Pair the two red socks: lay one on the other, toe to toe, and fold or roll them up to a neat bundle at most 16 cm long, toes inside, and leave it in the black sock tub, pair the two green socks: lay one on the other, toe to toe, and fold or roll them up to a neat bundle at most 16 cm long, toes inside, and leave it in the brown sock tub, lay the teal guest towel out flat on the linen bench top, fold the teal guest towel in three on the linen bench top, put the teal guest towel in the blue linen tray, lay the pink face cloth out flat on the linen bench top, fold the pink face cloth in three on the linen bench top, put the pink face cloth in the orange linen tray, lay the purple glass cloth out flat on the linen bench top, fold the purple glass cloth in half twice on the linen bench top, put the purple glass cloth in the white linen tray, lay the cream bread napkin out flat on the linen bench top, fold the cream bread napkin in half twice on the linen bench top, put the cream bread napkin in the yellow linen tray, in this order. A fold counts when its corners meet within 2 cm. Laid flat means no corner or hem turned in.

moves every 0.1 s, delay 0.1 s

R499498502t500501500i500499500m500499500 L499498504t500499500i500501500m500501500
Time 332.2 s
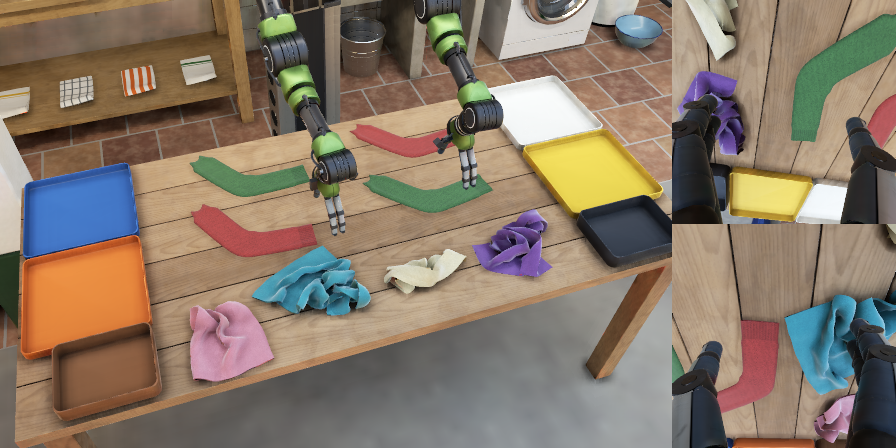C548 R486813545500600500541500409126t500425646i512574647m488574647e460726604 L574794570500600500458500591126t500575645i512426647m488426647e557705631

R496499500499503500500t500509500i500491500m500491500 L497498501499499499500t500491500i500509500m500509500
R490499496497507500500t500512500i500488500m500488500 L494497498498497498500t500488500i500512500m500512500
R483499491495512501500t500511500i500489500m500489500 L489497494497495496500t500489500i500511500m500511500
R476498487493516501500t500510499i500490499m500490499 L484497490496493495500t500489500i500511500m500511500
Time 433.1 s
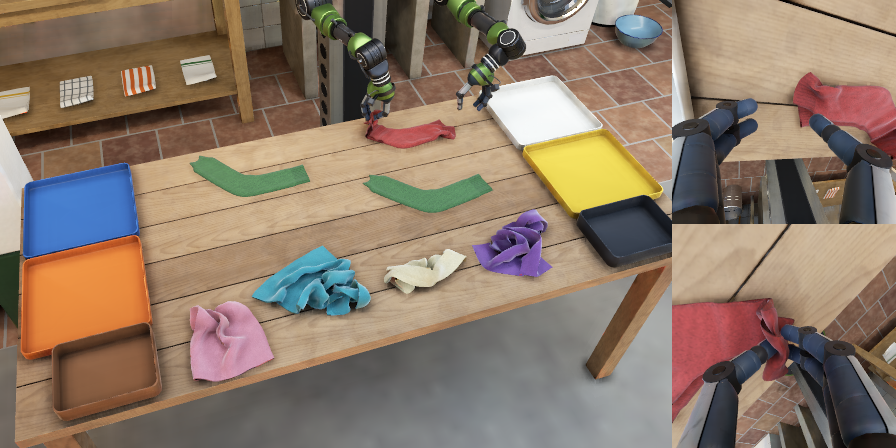C548 R522831672474596511412472538001t500488646i512506647m488506647e474768745 L603823676480598492410479463053t500535646i512465646m488465647e590765763

R525502489505500512500
R524506490504500511500
R521511491504500509500
R517516493503500507500
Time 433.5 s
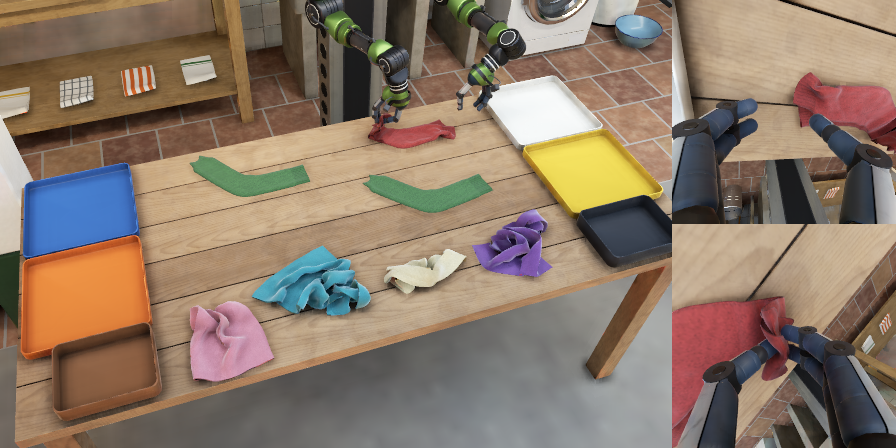C548 R530831668460590517417457536000t500488646i512506647m488506647e483768732 L603823676480598492410479463053t500535646i512465646m488465647e590765763

R510519496502500505500
R505519498501500503500
R501516499
R499512500
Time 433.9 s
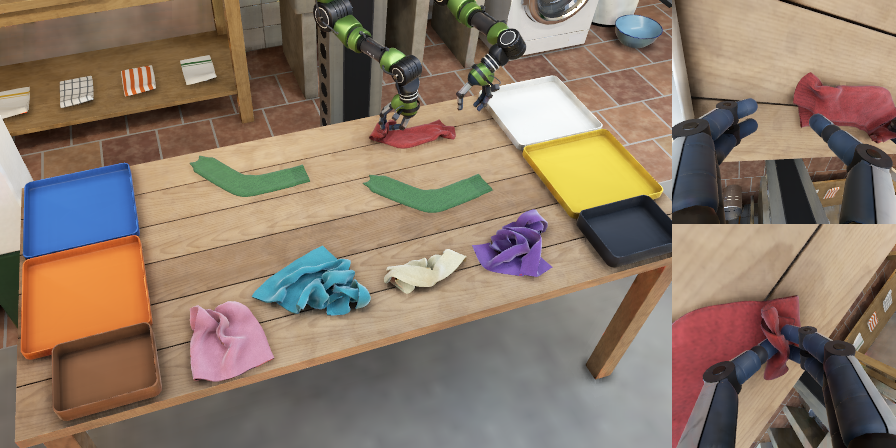C548 R535837666454587519421450535000t500488646i512506647m488506647e489767726 L603823676480598492410479463053t500535646i512465646m488465647e590765763

R499507500
hold
hold
hold
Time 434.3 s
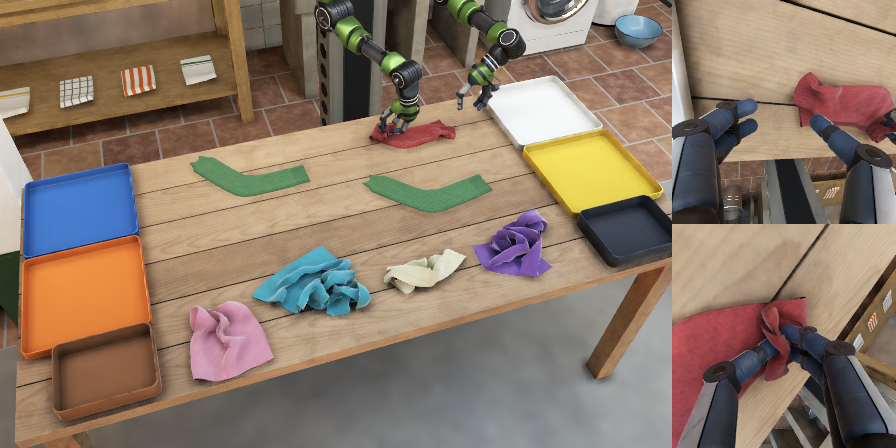C548 R535840666453586520421450535000t500488646i512506647m488506647e490766725 L603823676480598492410479463053t500535646i512465646m488465647e590765763

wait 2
R500498501499500496500
R500496501497500493500t500505498i500496498m500497498
Rt500497499i500506499m500507499
Rt500489500i500515499m500515500
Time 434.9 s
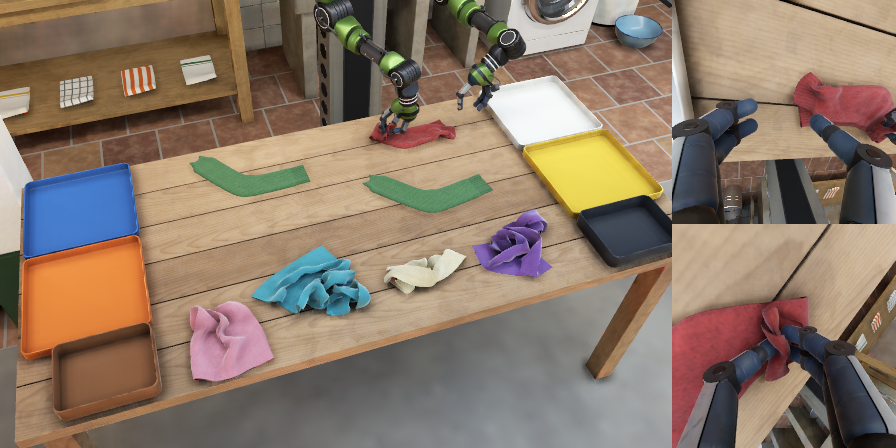C548 R535840666456588519419453535001t500488646i512506648m488506647e489767726 L603823676480598492410479463053t500535646i512465646m488465647e590765763

Rt500488500i500516499m500515500
R500499500t500490500
Rt500496500i500506500
hold
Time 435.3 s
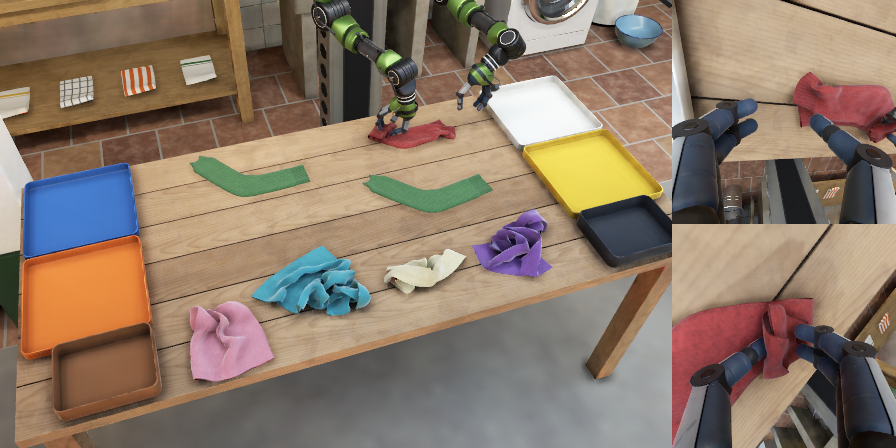C548 R535840666459590517418455536026t500477645i512521646m488521647e488767728 L603823676480598492410479463053t500535646i512465646m488465647e590765763

hold
R501500500498500496500t500496500i500504500m500505500
R503499499497500493500t500495500i500505500m500505500
R506499498495500488500
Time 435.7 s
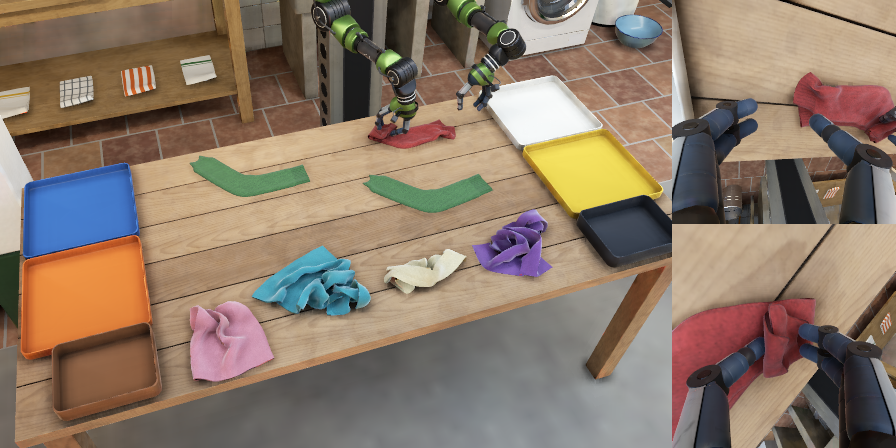C548 R535840666461590517417457536033t500474645i512524647m488525647e487767728 L603823676480598492410479463053t500535646i512465646m488465647e590765763

R508499497493500485500
R510499496492500482500
R510500496491500481500
R512499495491500481500
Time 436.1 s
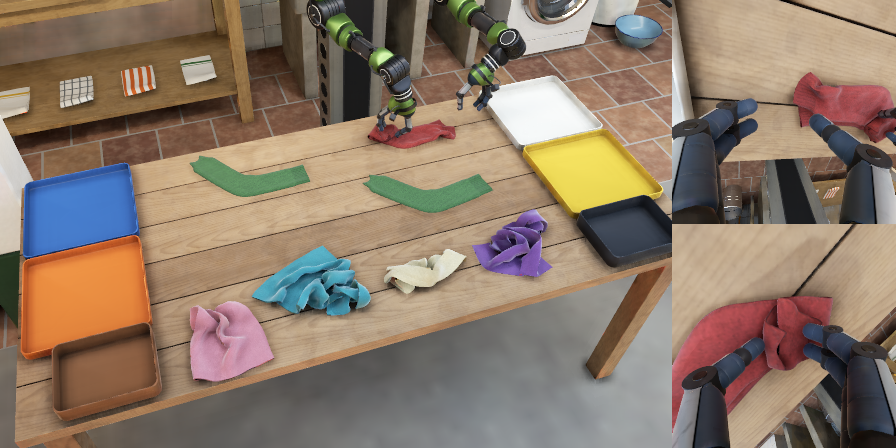C548 R538840665476597510411474539039t500471645i512527647m488527647e483768732 L603823676480598492410479463053t500535646i512465646m488465647e590765763

R514499494491500481500
R516499494491500481500
R517498493492500481500
R514495494493500483500
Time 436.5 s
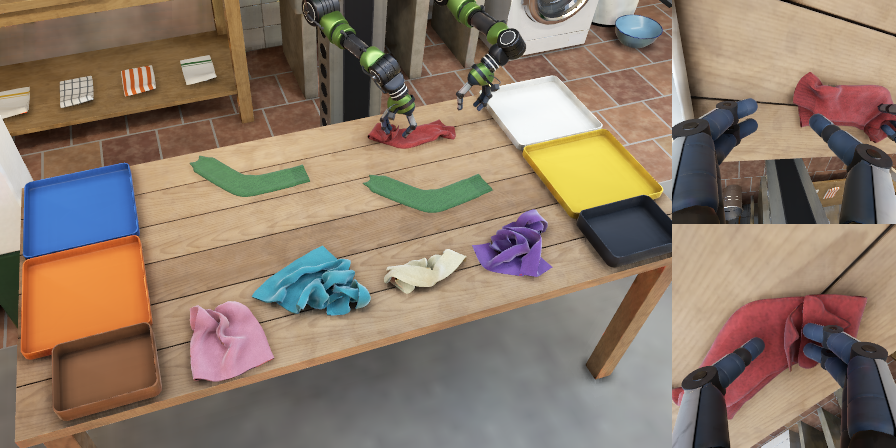C548 R544840662497600501408497540039t500471645i512528647m488527647e479768737 L603823676480598492410479463053t500535646i512465646m488465647e590765763

R511491494494500486500
R508484497
R504479499
R498476502500500501500
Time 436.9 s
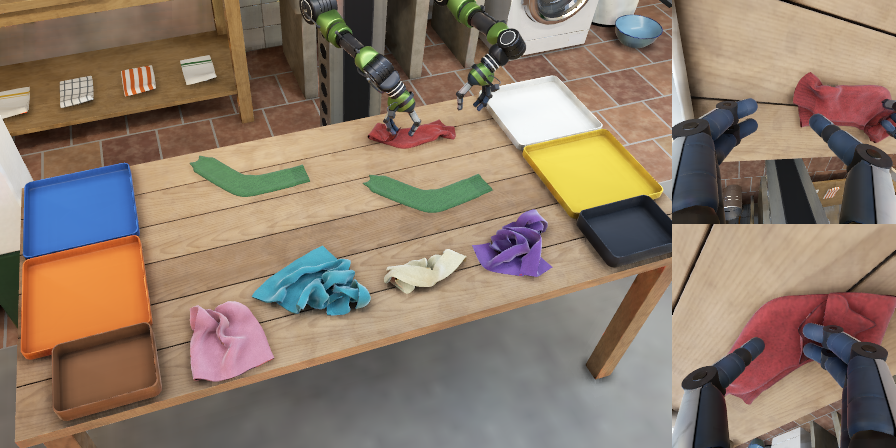C548 R548836660511599495409512539039t500471645i512528647m488527647e477768740 L603823676480598492410479463053t500535646i512465646m488465647e590765763

R492477504501500504500
R487481507502500505500
R485485508502500505500
R485489507502500504500
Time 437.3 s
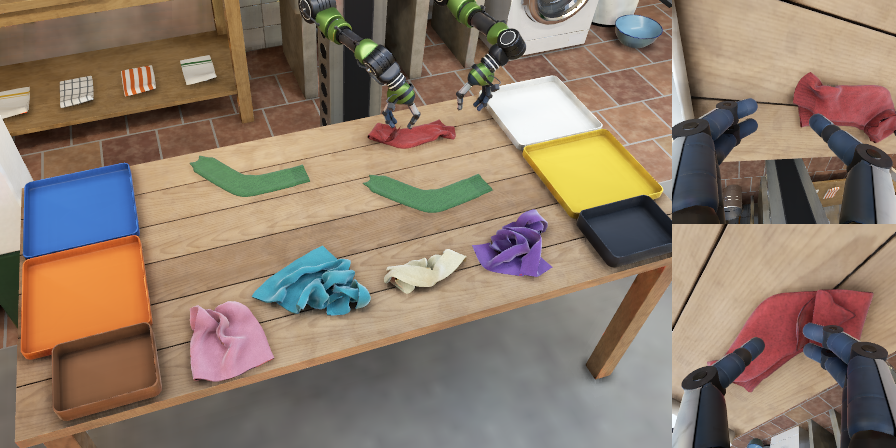C548 R545830662508600496409509539039t500471645i512528647m488527647e476768742 L603823676480598492410479463053t500535646i512465646m488465647e590765763

R488493506502500503500
R492496504
hold
R498499501
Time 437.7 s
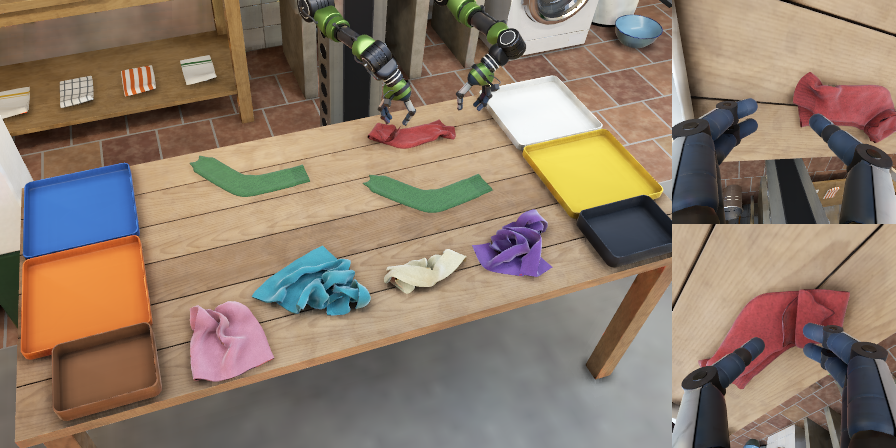C548 R542827663505600498408505540039t500471645i512528647m488527647e475768743 L603823676480598492410479463053t500535646i512465646m488465647e590765763

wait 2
R496499503500500501500t500495500i500506500m500506500
R491499506501500503500
R485500509502501505500
R481500512503501506500t500498500i500502500
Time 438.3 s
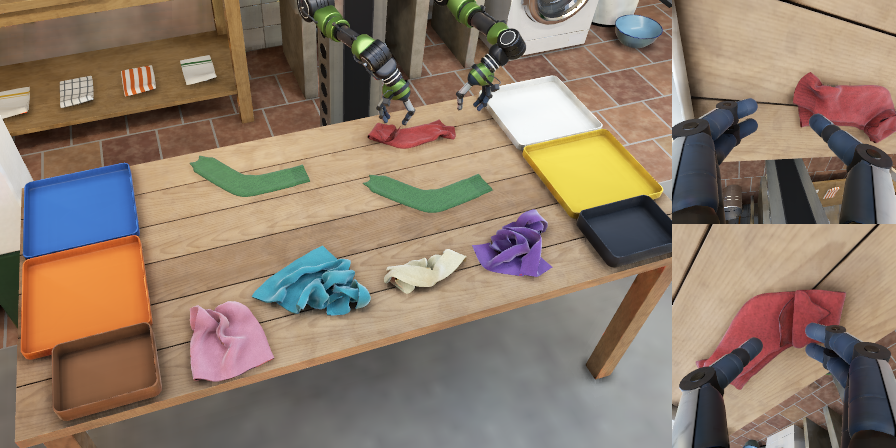C548 R541827664503600498408504540046t500468645i512531647m488531647e475768744 L603823676480598492410479463053t500535646i512465646m488465647e590765763

R478501513503501507500
R477501514504500508500
R477502514504500509500
R478504514505501511500
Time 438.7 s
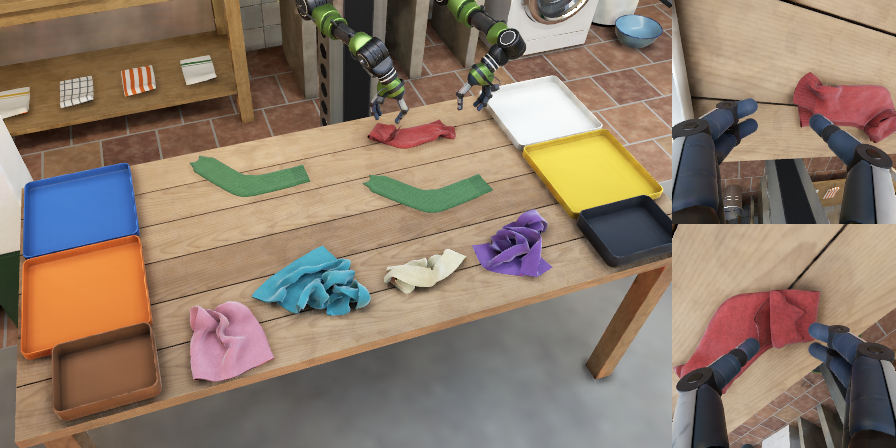C548 R534828667496600501409496540050t500466645i512533647m488533647e473768746 L603823676480598492410479463053t500535646i512465646m488465647e590765763

R479507514506501514500
R482510512507501515500
R488515508506501513500
R494519504504501509500
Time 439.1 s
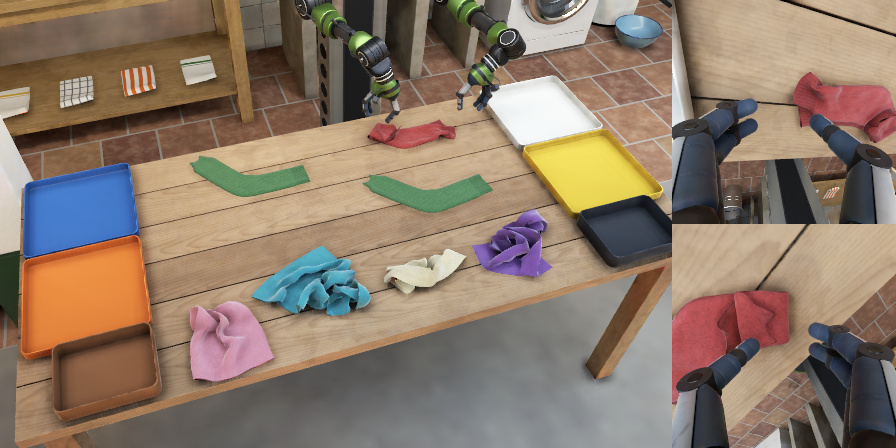C548 R527830672483598507410481540050t500466645i512533647m488533647e473768746 L603823676480598492410479463053t500535646i512465646m488465647e590765763

R501521501502500505500
R507520498
R513514495
R518508492
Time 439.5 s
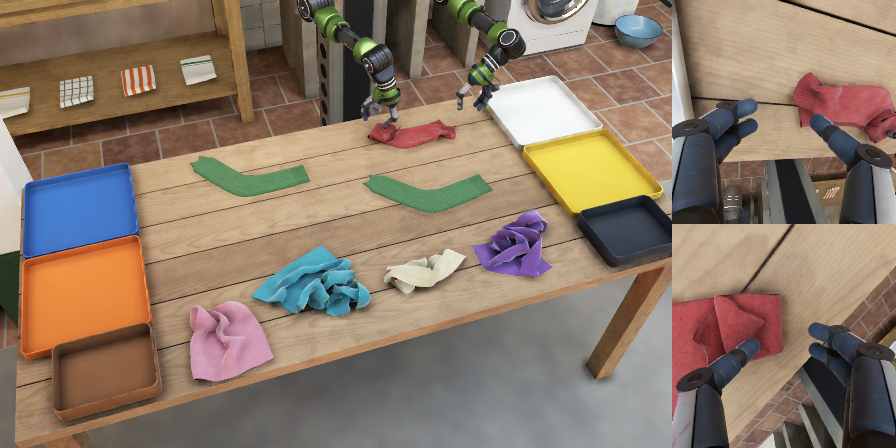C548 R526836672475596511413472540050t500466645i512533647m488533647e475768743 L603823676480598492410479463053t500535646i512465646m488465647e590765763

R522503490
R524502490
R525501489
R525500489500500500500
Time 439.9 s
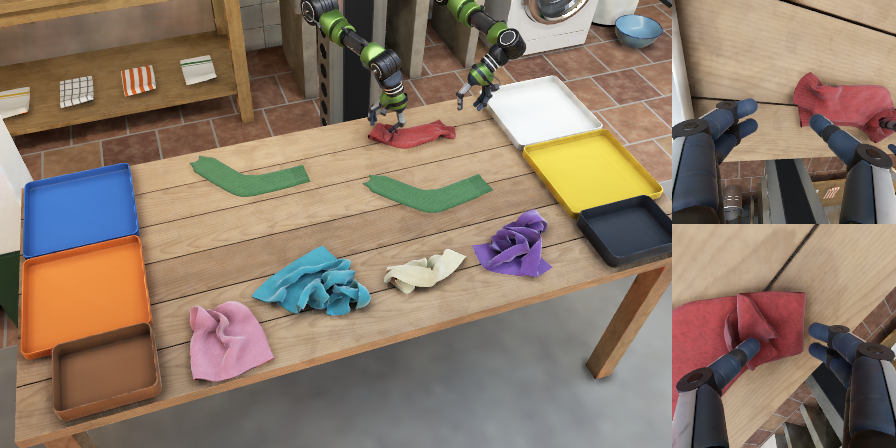C548 R533838669474596511413472540050t500466645i512533647m488533647e479768738 L603823676480598492410479463053t500535646i512465646m488465647e590765763

R525501489
R524501489
R523499489
R520495491
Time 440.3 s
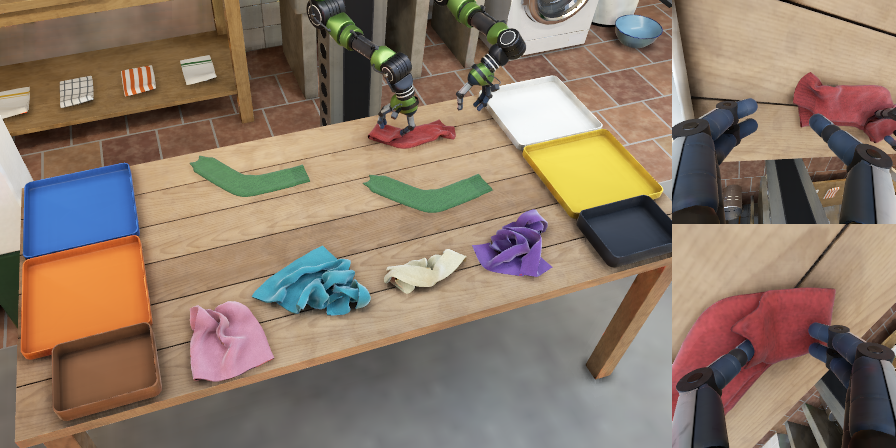C548 R541839666474596511413472540050t500466645i512533647m488533647e484768732 L603823676480598492410479463053t500535646i512465646m488465647e590765763

R514487494
R507479497
R502475500499500498500
R497475502498500496500
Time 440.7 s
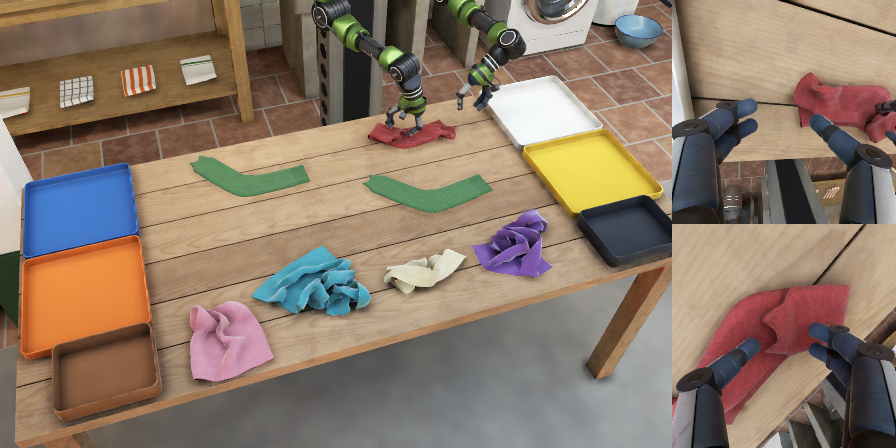C548 R546836663474596511413472540050t500466645i512533647m488533647e488767728 L603823676480598492410479463053t500535646i512465646m488465647e590765763

R490480504496500492500
R483484506495499488500
R477489508494499487500
R474492509494499487500
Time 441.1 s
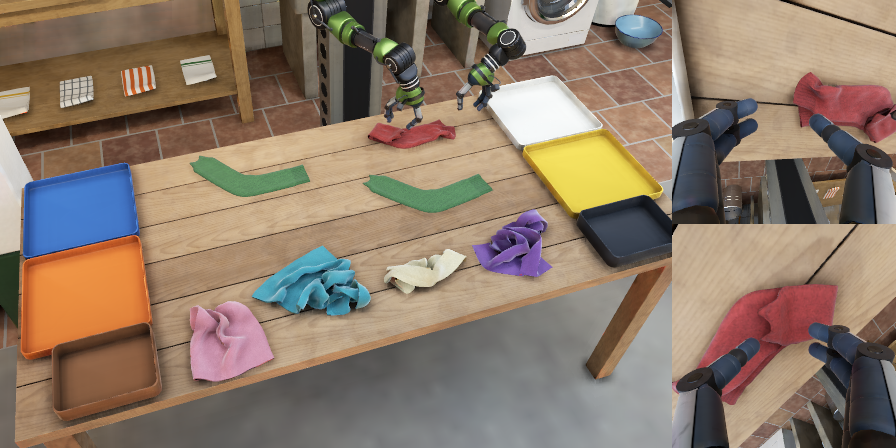C548 R544829664481598508411480540050t500466645i512533647m488533647e483768733 L603823676480598492410479463053t500535646i512465646m488465647e590765763

R475495509495499489500
R477496508496499491500
R481498507496500493500
R485499506497500495500
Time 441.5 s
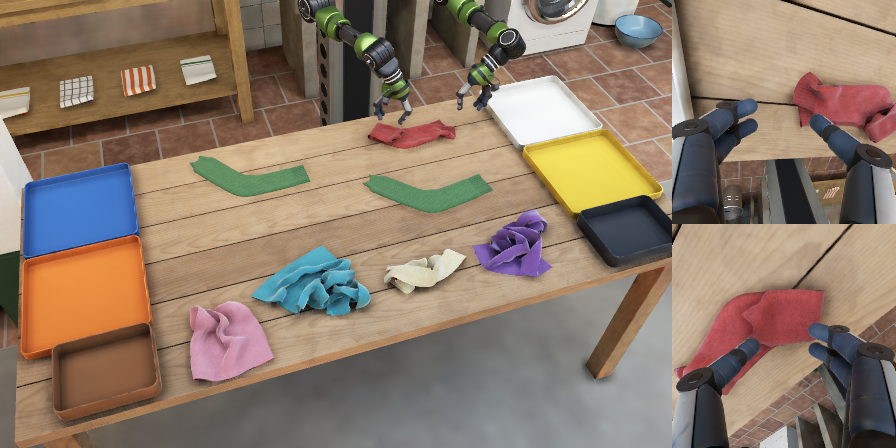C548 R537827666495600502408494540050t500466645i512533647m488533647e475768743 L603823676480598492410479463053t500535646i512465646m488465647e590765763

hold
hold
R498499501500500499500
hold
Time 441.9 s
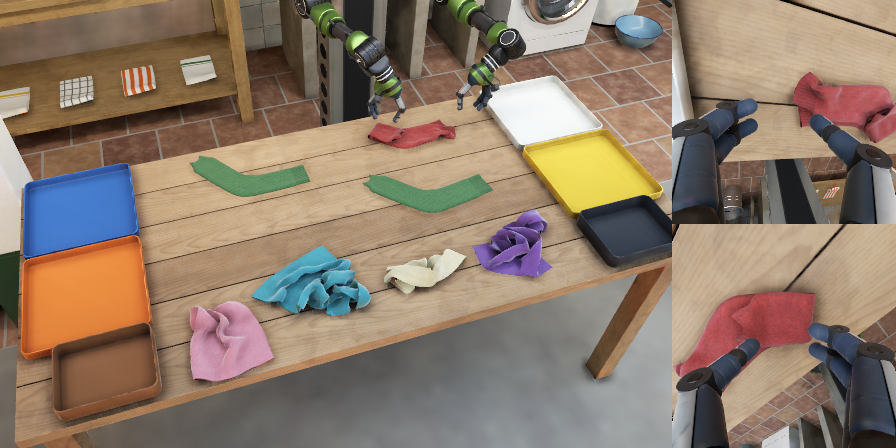C548 R533827667499600500408499540050t500466645i512533647m488533647e472768748 L603823676480598492410479463053t500535646i512465646m488465647e590765763

hold
hold
R498500502 L492500501500500498500t500498500i500503500m500503500
R497500502 L484502500501500497500t500493499i500505500m500505500
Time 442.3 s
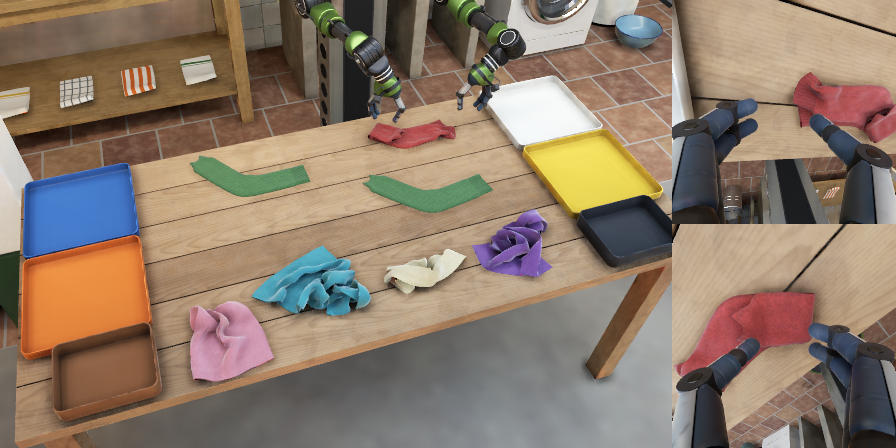C548 R533827667500600500408500540050t500466645i512533647m488533647e472768748 L603823676480598492410479463053t500535646i512465646m488465647e590765763

R495501503 L473504500502499496500t500498500i500503500m500503500
R494502504 L466507499502499494500t500491498i500506499m500507499
R492503505500501500500 L463511498502499493500t500502500i500499500m500499500
R491505505 L462515498503499493500i500499500m500499500
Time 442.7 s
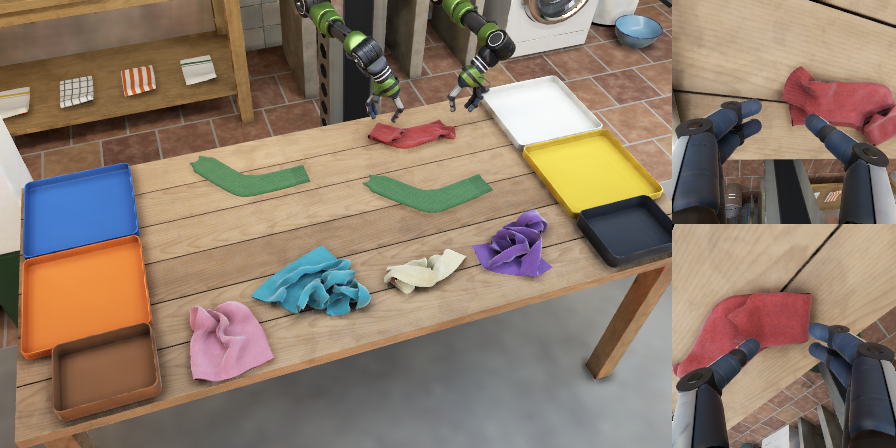C548 R532827668500600500408500540050t500466645i512533647m488533647e472768749 L595825676485599494409484462041t500529645i512470646m488471646e587766765

R491506505 L464519499503499492500
R491508505 L466523499503499492500
R491509505499501498500 L472525499503500493500
R490509506498501497500 L478526499502500494500
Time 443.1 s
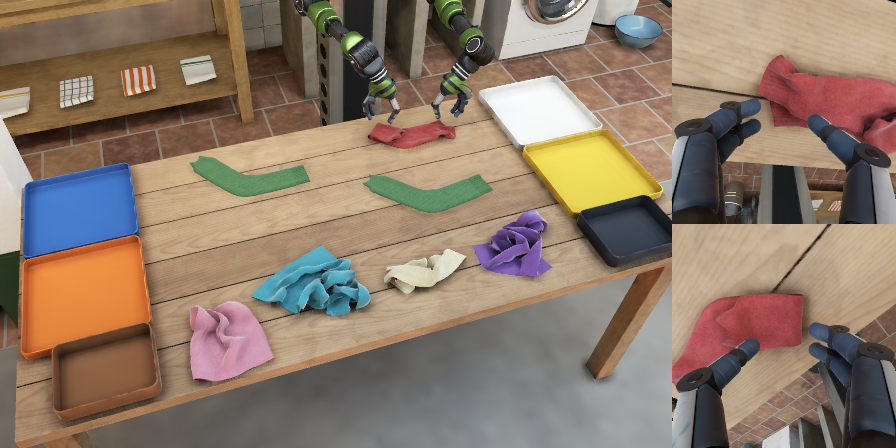C548 R529830669500600500409500541050t500466645i512533647m488533647e471767751 L584832675494600498408494460047t500533645i512469646m488469646e583766766

R491508505498501496500 L484523500501500495500
R494507504498500497500 L489519501
R496505503 L494512501500500498500
R498502502499500499500
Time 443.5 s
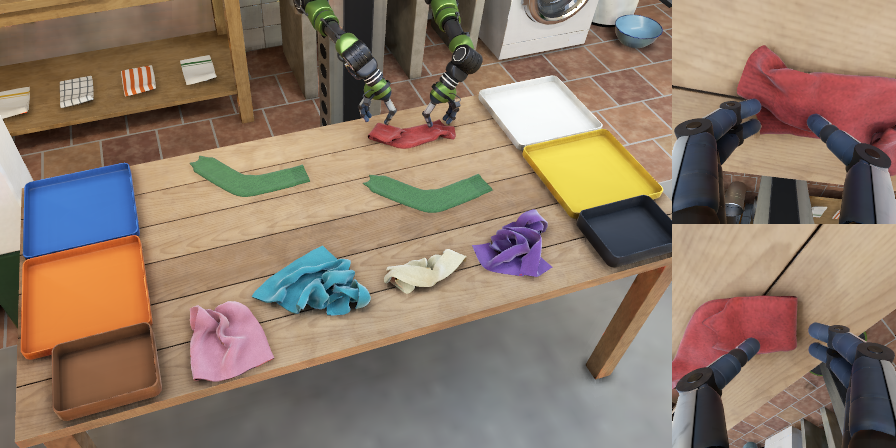C548 R526832670503600498409504541050t500466645i512533647m488533647e469767755 L579839675499600500408499460047t500533645i512469646m488469646e581766765

hold
hold
hold
L499504501
L499508501
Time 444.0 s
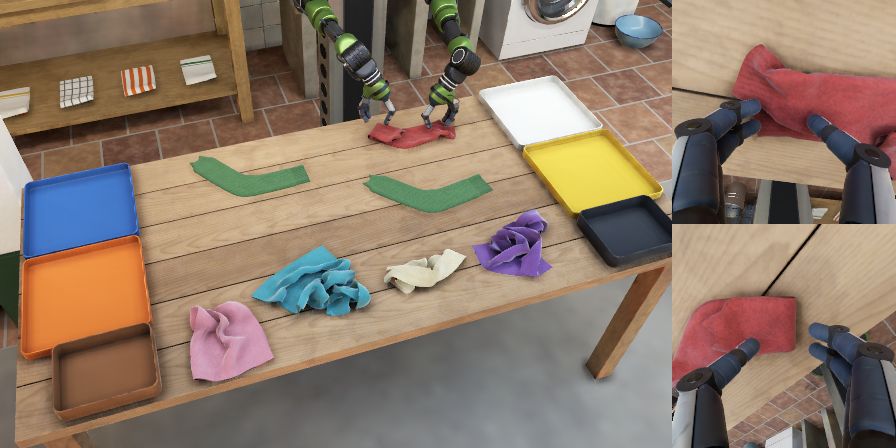C548 R526833671504600498409505542050t500466645i512533647m488533647e469767756 L579840675500600500408500460047t500533645i512469646m488469646e581766765

R500500501 L500512501
L500512501
L500509501
hold
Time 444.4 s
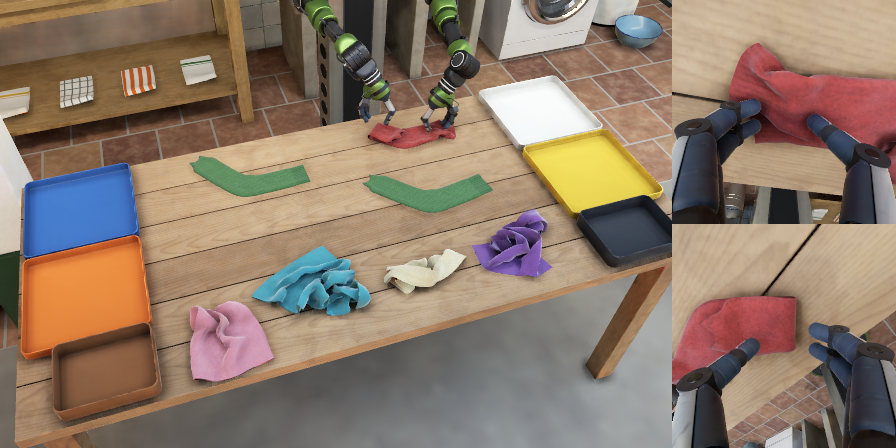C548 R526833671504600498409505542050t500466645i512533647m488533647e469767756 L579844675500600500408500460047t500533645i512469646m488469646e581766764

hold
hold
Lt500496500i500503500m500504500
Li500504500m500505500
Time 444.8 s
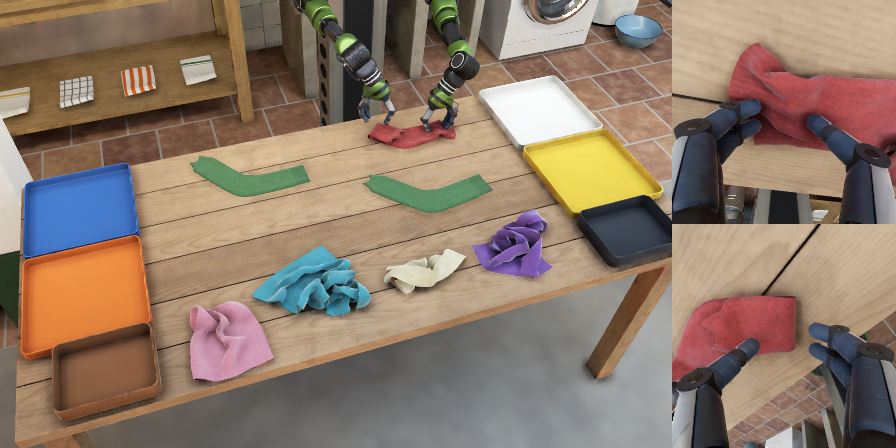C548 R526833671504600497409505542050t500466645i512533647m488533647e469767756 L579844675500600500408500460047t500533645i512468646m488469646e581766764

Lt500496500
Lt500496500i500504500m500505500
Lt500496500i500504500m500505500
Lt500496500
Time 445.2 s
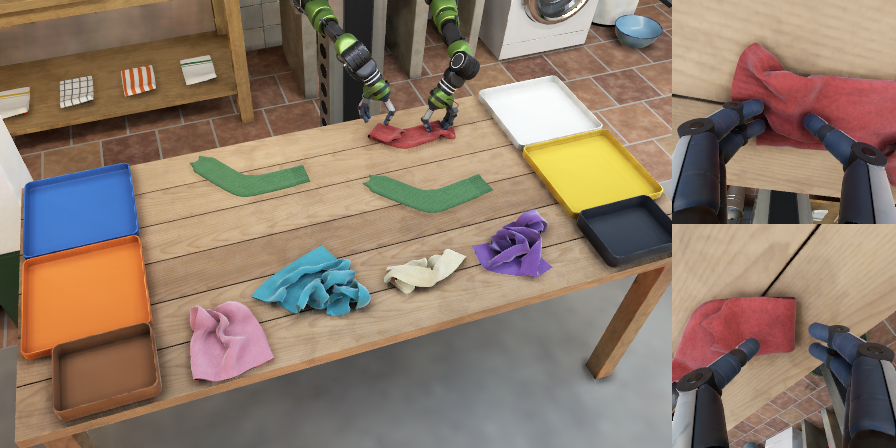C548 R526833671504600497409505542050t500466645i512533647m488533647e469767756 L579844674500600500408500460038t500529645i512472646m488474646e581766764

Lt500496500i500504500m500505500
Lt500496500m500505500
Lt500496500i500504500
Lt500496500m500505500
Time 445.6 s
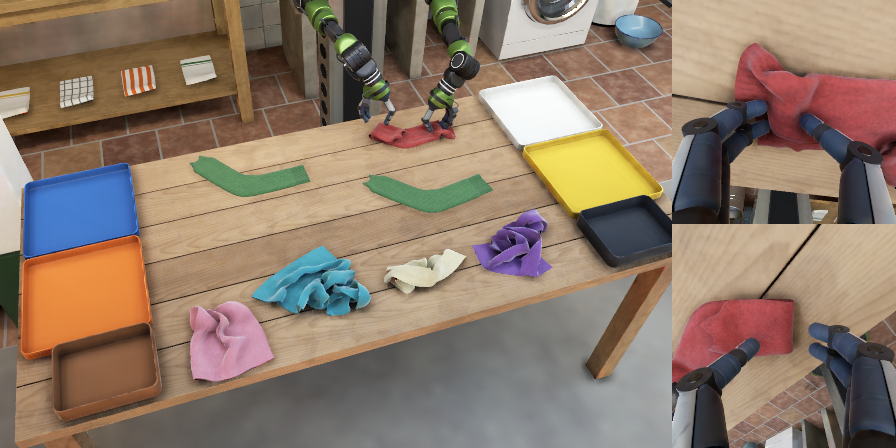C548 R526833671504600497409505542050t500466645i512533647m488533647e469767756 L579844674500600499408500460030t500525645i512475646m488480646e581766764

Lt500496500i500504500m500505500
Lt500496500i500503501m500505500
Lt500496500i500503501m500505500
Lt500496500i500504500m500505500
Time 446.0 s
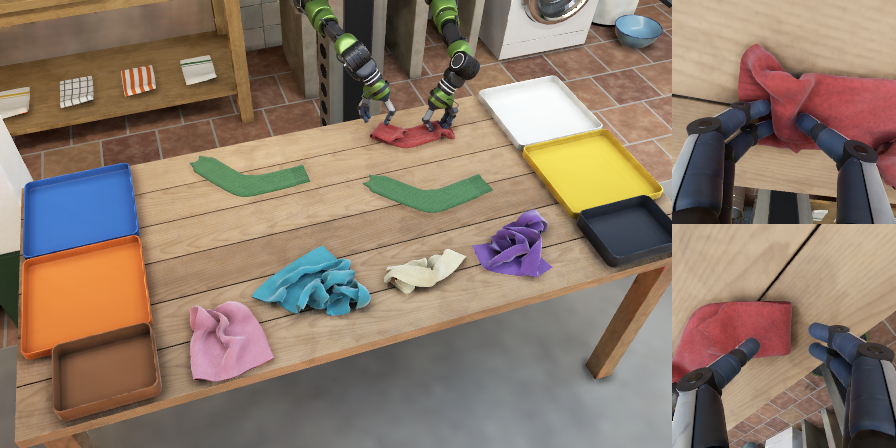C548 R526833671504600497409505542050t500466645i512533647m488533647e469767756 L579844674500600499408500460022t500521645i512478646m488485647e581766764

Lt500496500i500505500m500505500
Lt500496500m500505500
Lt500496500i500504500m500505500
Lt500496500i500504500m500505500
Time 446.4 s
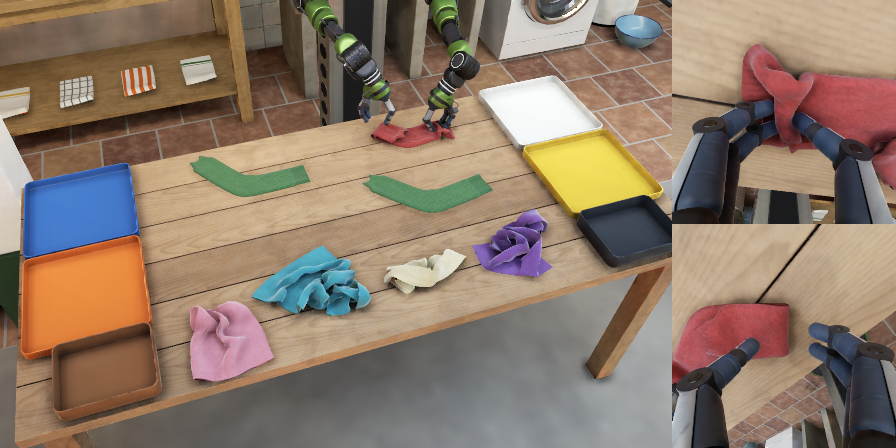C548 R526833671504600497409505542050t500466645i512533647m488533647e469767756 L579844674500600499408500460013t500517645i512482646m488490647e581766764

Lt500496500i500504500m500506500
Lt500495500i500504500m500506499
Lt500495500i500504500m500506499
Lt500499500i500504500m500506499
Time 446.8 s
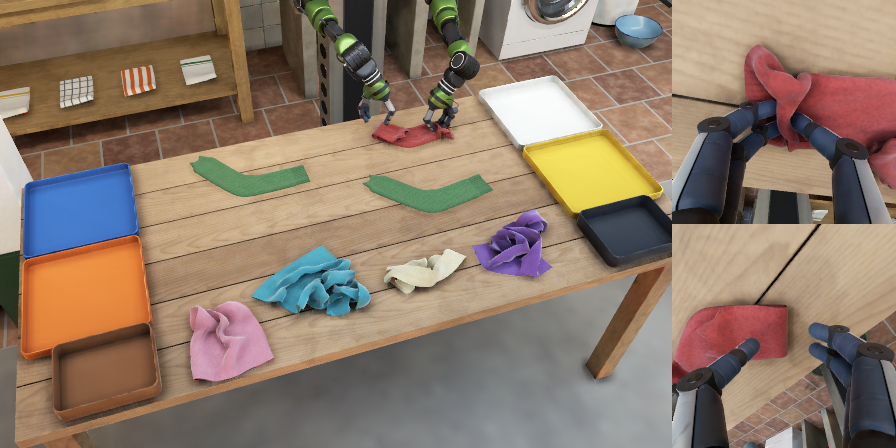C548 R526833671504600497409505542050t500466645i512533647m488533647e469767756 L578844674500600499408500460007t500514646i512486646m488494647e581766764

Li500505500
Lt500500499i500505500
Li500505500
Li500506500
Li500506500
Lt500499500i500506500
